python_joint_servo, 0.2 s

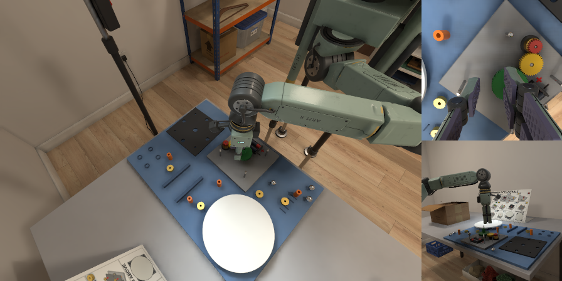R joints -57 106 78 116 70 93 -11, 641 -29 119, 0 0 -100, -76 -64 0, 28. Torso joints 556. Base. Camera 894 138 666, -34 -40 -85, -71 70 -4
arm.servo_j([-1.002, 1.858, 1.361, 2.030, 1.218, 1.621, -0.199])
arm.gripper.move(0.028)
torso.move(0.556)
base.move(0.000, 0.000, 0.000)

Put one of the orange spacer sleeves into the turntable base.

arm.servo_j([-0.911, 1.842, 1.430, 1.848, 1.271, 1.625, -0.094])
